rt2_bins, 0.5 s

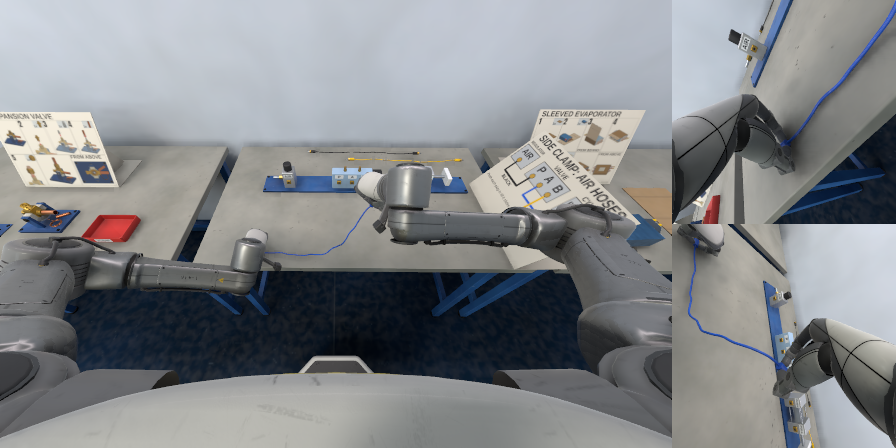R 557 -109 233, 30 -31 -90, 72 69 0, 0, tips 18 40 122, 19 64 123, 7 49 68, -11 47 60. L 528 289 6, 4 42 -91, -100 9 0, 0, tips 18 -40 122, 19 -63 123, 7 -47 74, -11 -43 66. Base. Head 0 53. Camera 129 0 713, 60 0 -80, 0 -100 0

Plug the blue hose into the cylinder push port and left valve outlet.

0 132 127 124 128 128 128 255 128 128 128 128 128 128 128 128 128 128 128 128 128 126 138 128 128 128 255 128 128 128 128 128 128 128 127 124 128 126 124 128 128 128 128 128
